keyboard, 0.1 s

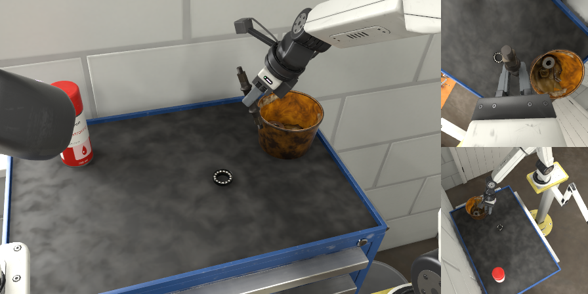R 77 506 699, -44 87 24, 49 1 87, 14. Camera 679, 2 67 74, 100 -3 0

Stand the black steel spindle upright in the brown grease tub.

> d18 r3 w11 i2 j4 x14
